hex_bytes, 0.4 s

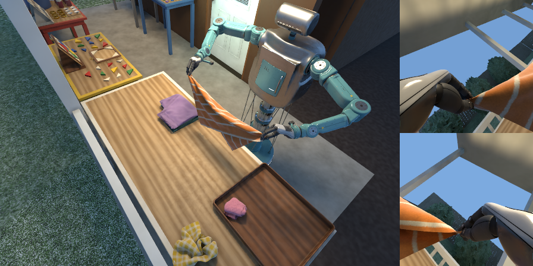R -38 787 1144, -39 62 -68, -31 -78 -54, 0, tips 15 49 123, 23 52 126, 5 44 122. L 342 791 636, -77 62 -11, 62 78 9, 0, tips 12 -38 125, 21 -48 125, 8 -50 127. Base. Camera 1970, 3 77 64, 100 -4 0

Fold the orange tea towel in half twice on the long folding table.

800800800800800800FFF80080080080080080080080080080B7F17FE800800800FF5800800800800800800800800800800800800
